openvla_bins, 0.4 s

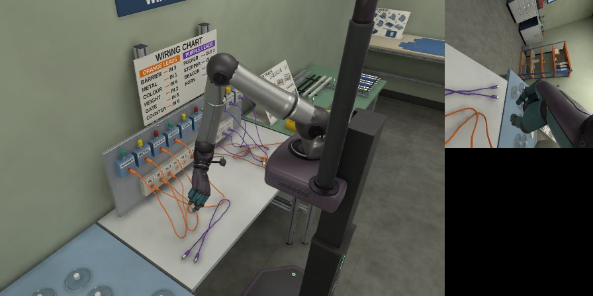R -111 216 1228, -51 82 26, 43 50 -75, 12, tips 15 28 124, 15 66 125, 6 43 74, -10 40 66, -22 39 60. Base. Camera 1055, 0 -82 -58

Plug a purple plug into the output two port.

140 189 111 123 77 86 30 128 128 128 128 128 128 128 128 128 128 128 128 128 128 128 128 128 128
